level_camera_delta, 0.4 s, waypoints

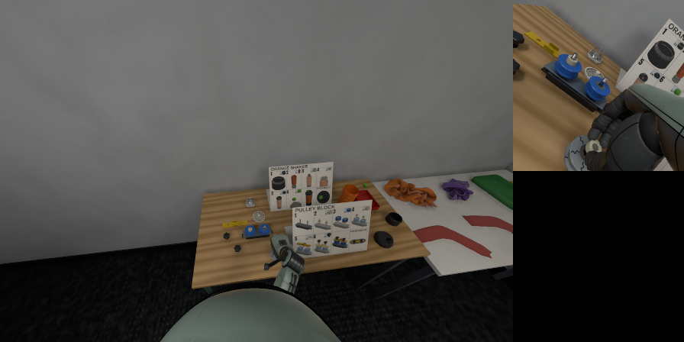R 103 921 362, 0 100 5, -12 -5 99, 14, tips 20 40 148, 30 73 149, 8 73 149, -13 49 69. Base. Head -5 43. Camera 976, 0 69 73, 100 0 0

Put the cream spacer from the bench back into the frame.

R499486500500500500486t501509498i499495498m500496499r500503498 B500500500
